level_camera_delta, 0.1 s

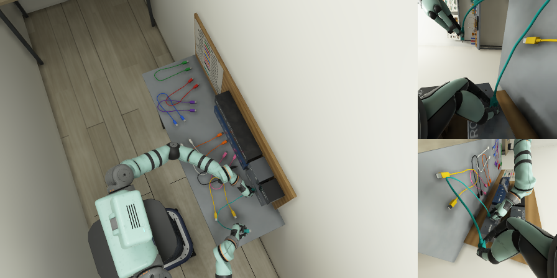R 203 1551 114, 71 71 3, -3 -1 100, 4, tips 13 28 104, 13 52 105, 6 38 52. L 252 1604 321, 63 74 23, -43 9 90, 3, tips 17 -29 104, 13 -50 105, 6 -38 53. Base. Camera 2576, 2 94 35, 100 -2 0

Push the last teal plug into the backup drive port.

R498488516499493502496t502512496i502488496m500500500 L502501501500500500497t501484493i503515493m500500500 B500500500
